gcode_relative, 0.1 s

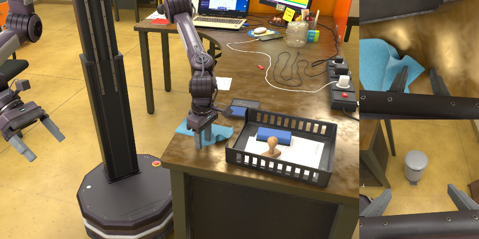R 448 -294 911, 56 41 -72, 74 -64 21, 110. L 458 172 763, -2 3 -100, 42 -91 -4, 41. Camera 1209 -262 1403, -76 36 -54, 45 89 -4

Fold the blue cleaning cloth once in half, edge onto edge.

T2 G91 G1 X0.0 Y-0.2 Z-0.3 A0.0 B0.0 C0.0 S1.5
